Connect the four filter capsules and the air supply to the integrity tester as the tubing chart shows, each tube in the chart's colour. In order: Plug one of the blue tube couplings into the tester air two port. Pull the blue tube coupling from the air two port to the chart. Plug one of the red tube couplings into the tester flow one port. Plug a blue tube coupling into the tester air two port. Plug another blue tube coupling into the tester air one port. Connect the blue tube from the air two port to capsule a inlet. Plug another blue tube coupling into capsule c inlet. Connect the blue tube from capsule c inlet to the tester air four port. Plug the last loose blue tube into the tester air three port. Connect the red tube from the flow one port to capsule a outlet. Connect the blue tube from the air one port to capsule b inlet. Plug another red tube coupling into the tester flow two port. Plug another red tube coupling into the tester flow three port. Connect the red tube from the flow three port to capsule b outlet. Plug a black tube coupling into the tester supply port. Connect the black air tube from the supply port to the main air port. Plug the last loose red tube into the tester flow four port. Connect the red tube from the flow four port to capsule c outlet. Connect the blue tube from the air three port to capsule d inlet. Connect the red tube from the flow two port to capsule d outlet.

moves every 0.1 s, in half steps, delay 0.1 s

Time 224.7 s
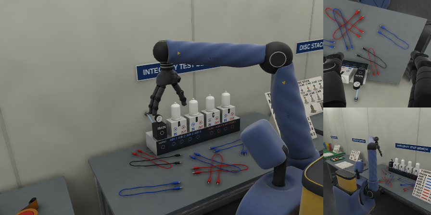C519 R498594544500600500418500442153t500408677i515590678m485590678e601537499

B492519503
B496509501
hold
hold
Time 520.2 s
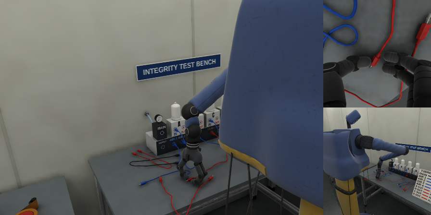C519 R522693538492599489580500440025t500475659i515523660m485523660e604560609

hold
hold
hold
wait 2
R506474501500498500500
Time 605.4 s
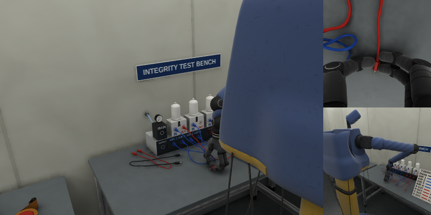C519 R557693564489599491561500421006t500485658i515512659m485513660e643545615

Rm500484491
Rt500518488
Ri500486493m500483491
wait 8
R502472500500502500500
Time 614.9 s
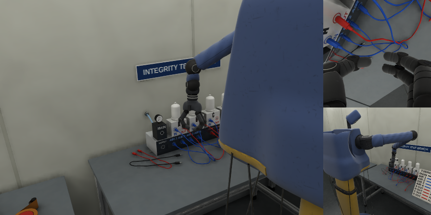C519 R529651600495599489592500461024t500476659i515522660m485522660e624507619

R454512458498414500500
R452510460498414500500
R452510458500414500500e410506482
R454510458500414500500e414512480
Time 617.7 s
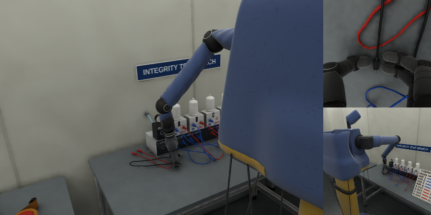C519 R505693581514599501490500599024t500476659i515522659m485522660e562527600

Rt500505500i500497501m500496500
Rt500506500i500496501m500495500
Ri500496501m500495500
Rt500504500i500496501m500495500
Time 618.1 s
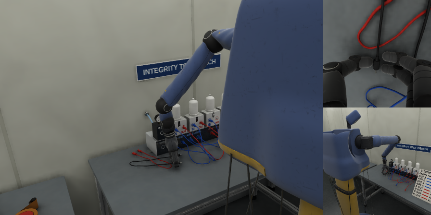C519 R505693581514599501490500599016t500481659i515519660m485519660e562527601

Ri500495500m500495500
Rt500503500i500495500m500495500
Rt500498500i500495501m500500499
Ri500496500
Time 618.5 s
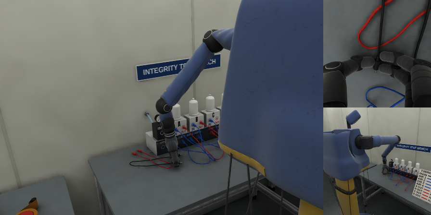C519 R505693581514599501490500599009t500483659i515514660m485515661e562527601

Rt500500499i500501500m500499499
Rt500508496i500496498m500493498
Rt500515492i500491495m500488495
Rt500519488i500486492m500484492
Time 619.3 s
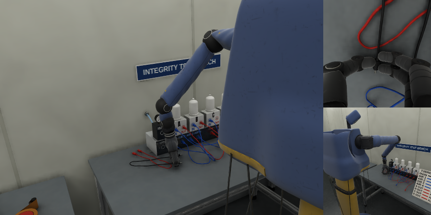C519 R505693581514599501490500599005t500485658i515511659m485513660e562527600

Rt500519488
hold
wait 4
R498472498
R493442495500502500500
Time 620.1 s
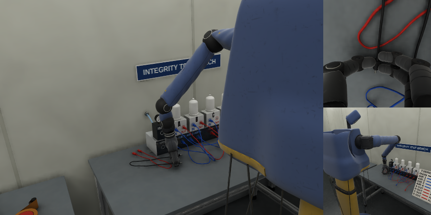C519 R505693581514599501490500599005t500485658i515511659m485513660e562527600

R473412487500510500500
R454398476500522500500
R435388468500528498500
R429390467500532498500
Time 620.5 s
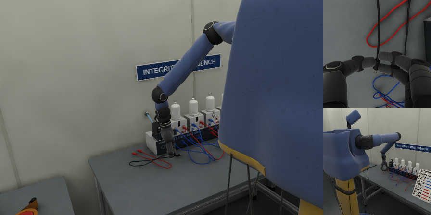C519 R496672577513599500503500600005t500485659i515511659m485513660e562514601

R424390465500536498500
R425390467500538500500
R423388473498542502500
R425388477496546504500e493460493
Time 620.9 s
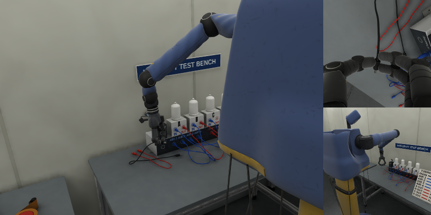C519 R482652572512599497526500597005t500485659i515511659m485513660e558506598

R426388481495550511500e510464503
R426388481492552519500
R428388485490554525500
R432384486487556529500
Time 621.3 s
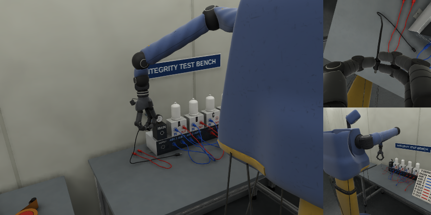C519 R467629568500600490558508581005t500485659i515511659m485513660e561498599

R436382486483558534500
R444382485479560534500
R450378485473560535500
R458376486469560535500e596526539
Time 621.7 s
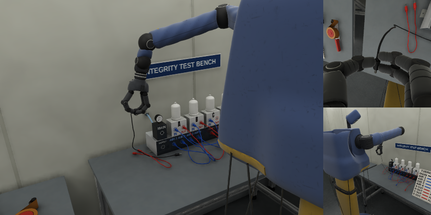C519 R453604565472595484582532547005t500485659i515511659m485514660e576497607

R467374489465558537500e598532535
R473372489461556538500e600542533
R481370490457552538500e603550530
R487368491455546538500
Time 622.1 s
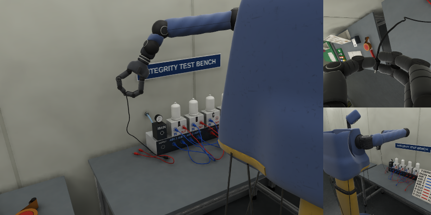C519 R446577563442579480580559501005t500485659i515511659m485514660e595502614

R495370492455540538500
R501370492455536538500
R505380493459530536500e580554513
R506394495463524530500e561546506
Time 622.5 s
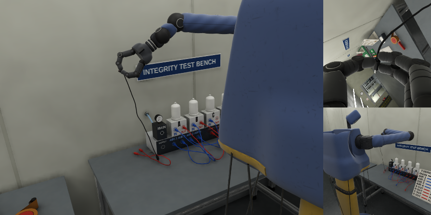C519 R445550562419554480558571459005t500485659i515511659m485514661e613511618

R502420496470516521500e545534506
R499448494479510514500
R497472494
R499492494
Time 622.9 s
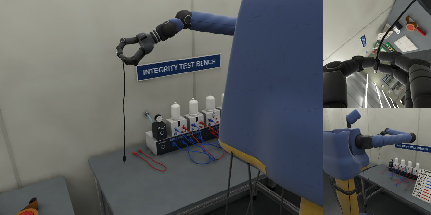C519 R445534562410540481543568440005t500485659i515511659m485514661e620516619

hold
hold
R502498496500500502500
hold
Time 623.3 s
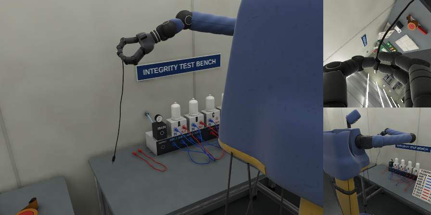C519 R445534562410539480542568440005t500485659i515511659m485514661e621517619

hold
hold
hold
hold
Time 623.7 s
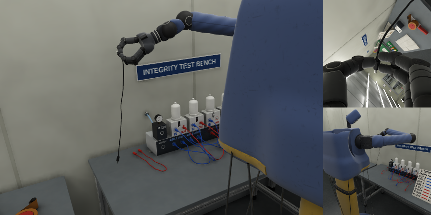C519 R445534562410538481542568440005t500485659i515511659m485514661e622517619

hold
hold
hold
hold
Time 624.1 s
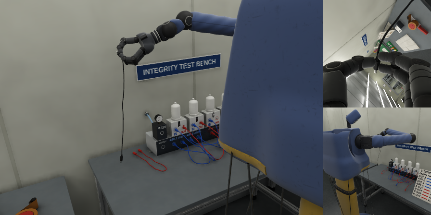C519 R445534562410538480542568440005t500485659i515511659m485514661e622517619

hold
hold
hold
hold
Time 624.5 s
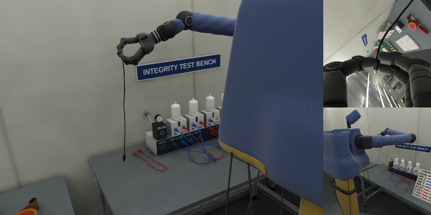C519 R445534562410538481542568440005t500485659i515511659m485514661e622517619

hold
hold
hold
hold
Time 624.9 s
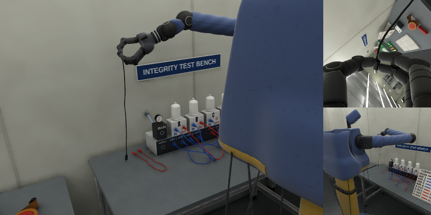C519 R445534562410538480542568440005t500485659i515511659m485514661e622517619

hold
hold
hold
hold
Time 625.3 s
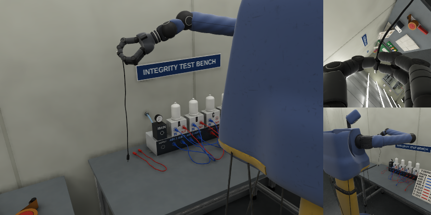C519 R445534562410538481542568440005t500485659i515511659m485514661e622517619

hold
hold
hold
hold
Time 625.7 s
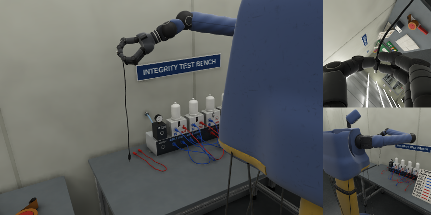C519 R445534562410538481542568440005t500485659i515511659m485514661e622517619

hold
hold
hold
hold
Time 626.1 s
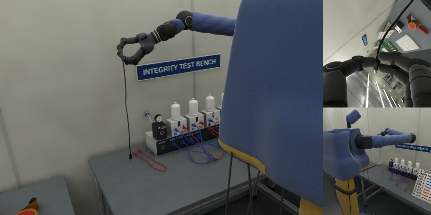C519 R445534562410538481542568440005t500485659i515511659m485514661e622517619

hold
hold
hold
hold
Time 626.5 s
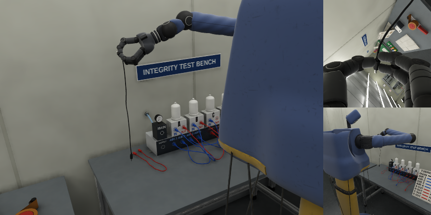C519 R445534562410538481542568440005t500485659i515511659m485514661e622517619

hold
hold
hold
hold
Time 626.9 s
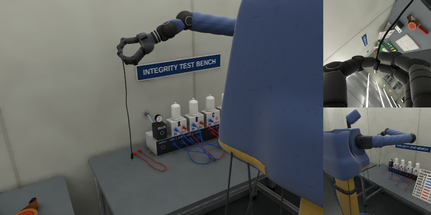C519 R445534562410538481542568440005t500485659i515511659m485514661e622517619

hold
hold
hold
hold
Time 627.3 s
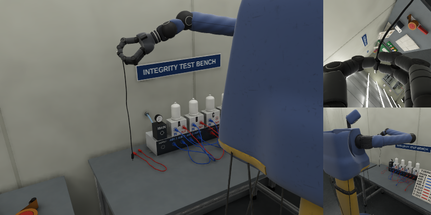C519 R445534562410538481542568440005t500485659i515511659m485514661e622517619

hold
hold
hold
hold
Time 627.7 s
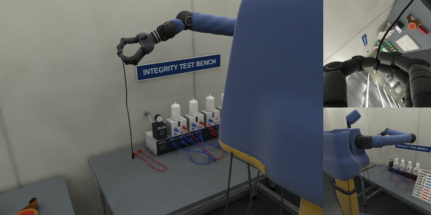C519 R445534562410538481542568440005t500485659i515511659m485514661e622517619

hold
hold
R512498479514488501500
R528498457528476503500
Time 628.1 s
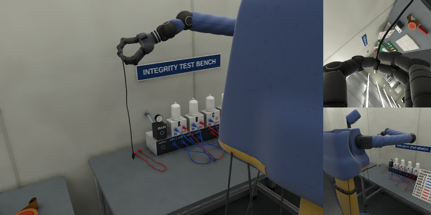C519 R445534562410538480542569441005t500485659i515511659m485514661e622517619

R552500429541464506500
R571504405539460506500e536480501
R584504392512470499500e542494502
R590506385477486490500e542516500
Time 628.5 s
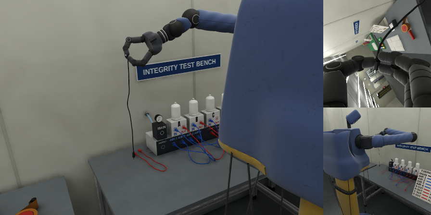C519 R458535546414541469550582472005t500485659i515511659m485514661e626513619

R594516385448502479500e548534499
R596532392435514470500e550542497
R597556417436522458500e550534497
R597582445443528449500e550520495
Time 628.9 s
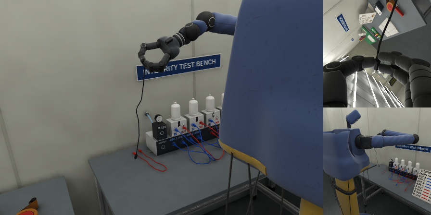C519 R478540524419541458559558444005t500485659i515511659m485514661e635518619

R594604475453536444500e550508495
R587614504463542445500e550502495
R581614526473546446500e544494498
R578614541477548448500e540490496
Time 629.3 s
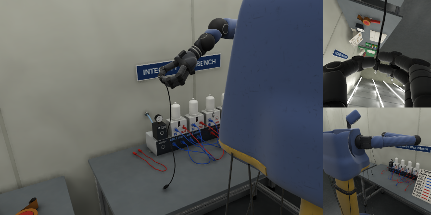C519 R497562522426557463552513416005t500485659i515511659m485514661e644521618

R575612551481552450500e528488497
R570614562483558451500e518492498
R555612569488560455500e496492502
R537610577492562455500
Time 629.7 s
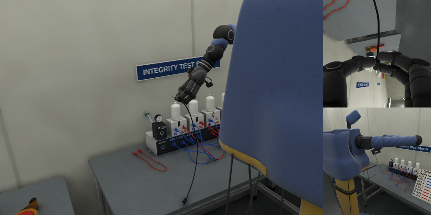C519 R513586534438576480517487402005t500485659i515511659m485514661e650520618

R516616581494564454500
R496614587494566456500
R484616588496566460500e398510502
R478614588498566460500e388512501
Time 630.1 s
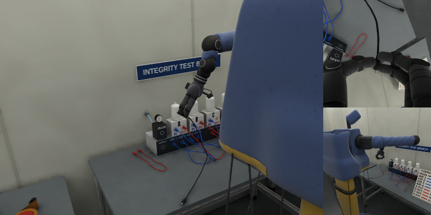C519 R516611552458591498468483407005t500485659i515511659m485514661e638521619

R470614583498566462500e371498494
R465620578501566464500e365496491
R459620574501558472500e380518483
R456626568502546480500e408554481
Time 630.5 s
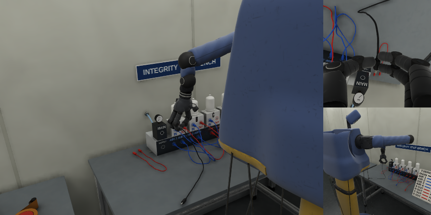C519 R510636570484598509427494432005t500485659i515511659m485514661e614522618

R458628562501528490500e438574480
R458628560502514496500e458576482
R459614556500504498500
R463598552
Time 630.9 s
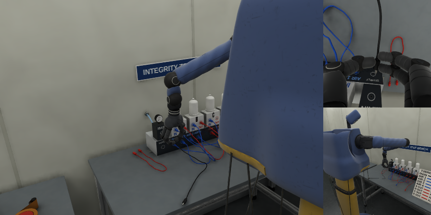C519 R502663584494599510416500446005t500485659i515511659m485514661e599534614

R465572550500500500500e484562483
R468552545
R474536541
R479526536
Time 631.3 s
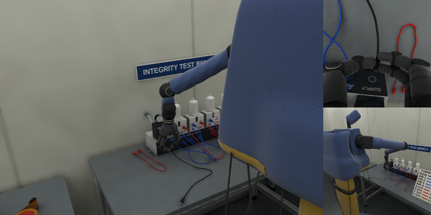C519 R495678594495600508416501446005t500485659i515511659m485514661e594546610

R488512521
hold
R498496498
hold
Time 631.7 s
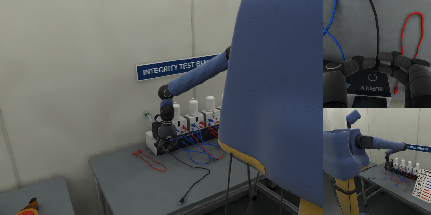C519 R493681598495599509416500445005t500485659i515511659m485514661e592548609

hold
R498498504500504502500
R495498513500508502500
R494498517500508500500
R493498515502506500500
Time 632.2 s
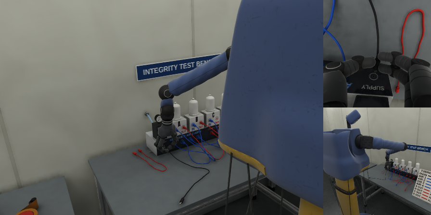C519 R492681599494599509415500448005t500485659i515511659m485514661e593548610

R495500511502504500500
R495500507
R494502505
R496502504
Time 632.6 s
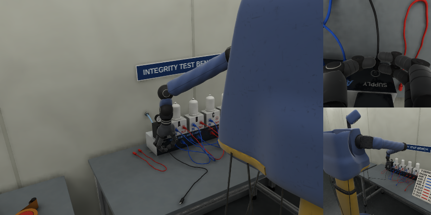C519 R491681602495599510413500451005t500485659i515511659m485514661e592549609

R498502502
R498500502
R496498502
hold
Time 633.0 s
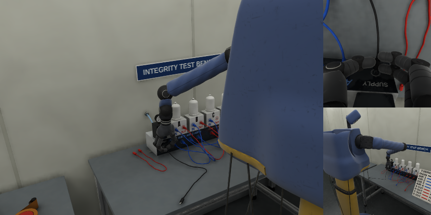C519 R491682604495599510413500451005t500485659i515511659m485514661e591549609

R496496502
R496496502
hold
hold
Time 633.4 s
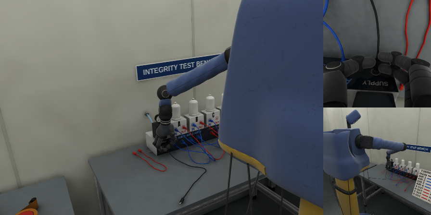C519 R490682604495599510413500450005t500485659i515511659m485514661e591549609

R496494504
R493494509
R491496511t500519487i500485492m500482490
R491496513
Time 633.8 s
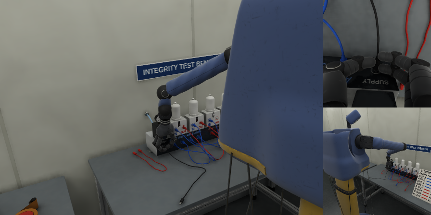C519 R490682605495599510413500450005t500485659i515511659m485514661e590549609

R491494513
R491494513
R493496511
hold
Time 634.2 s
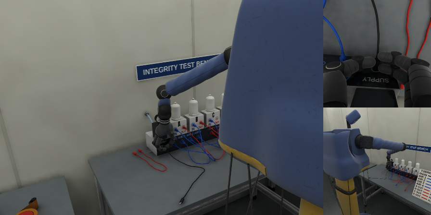C519 R489682607495599510413500450004t500485659i515510660m485513661e590549608

hold
R498494502e496494500
R501494494
R501496492
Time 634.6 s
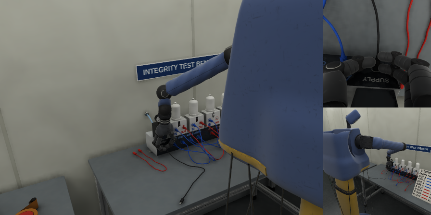C519 R489682607494599510413500450004t500485659i515510660m485514661e590549608

hold
hold
Rt500518488i500487492m500483490
Rt500508494i500496497m500492495
R499496494t500497499i500506500m500503498
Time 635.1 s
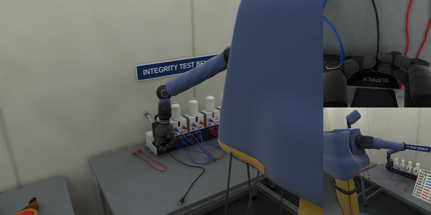C519 R489682606494599510413500450004t500485659i515510660m485513661e590548609

Rt500493501i500510501m500507499
Rt500492501i500511501m500507499
Rt500494500i500506500
Rt500498499i500502500m500502500
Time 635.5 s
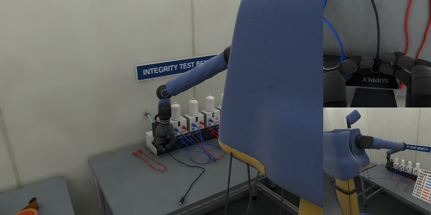C519 R489682606494599510413500450017t500480659i515518660m485519660e590548609

R500498498t500501499
hold
hold
R507474485t500498500i500502500m500502500
R513454469500496500500
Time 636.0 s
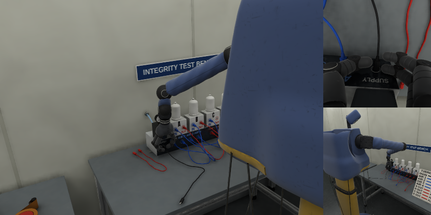C519 R489682606494599510413500451020t500478658i515520660m485520660e590548609

R520450438500476500500
R525464407500454500500e515474511
R525480387500436500500e509478507
R521492378500424500500e502486504
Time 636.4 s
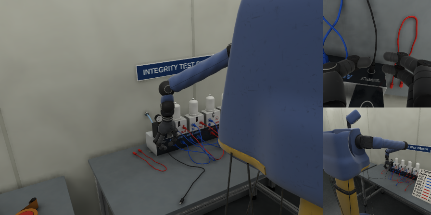C519 R493674594492599509422500437024t500476658i515522660m485522660e594543611

R520502376500420500500e492494499
R521504378500420500500
R523502377500420500500
R523502377498420500500
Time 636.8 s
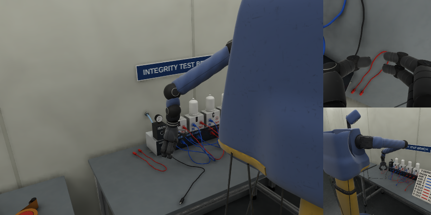C519 R498673569488599505468501405024t500476658i515522660m485522660e593541611

R523502377498422500500e469496491
R521502380498422500500
R521502378498420500500
R521502378498422500500
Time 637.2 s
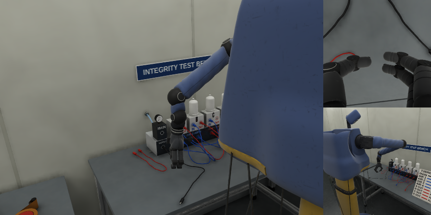C519 R503674544487599497525501403024t500476658i515522660m485522660e586540609

R521502380498422500500e439500476
R521502380498422500500e431498470
R518502388498428500500
R517502400498436500500
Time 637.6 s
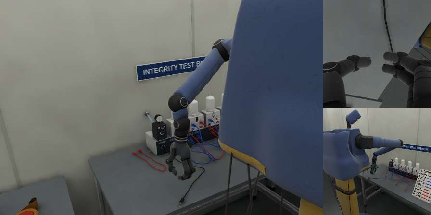C519 R507675519491599490574500432024t500476658i515522660m485522660e572540604

R513500424500452500500
R509500447500468500500
R505498471500484498500
R503498490498494498500
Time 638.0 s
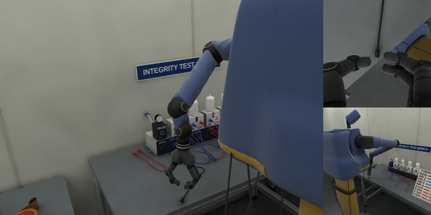C519 R510676503494599488593501463024t500476658i515522660m485522660e561541597

hold
hold
hold
R498498496
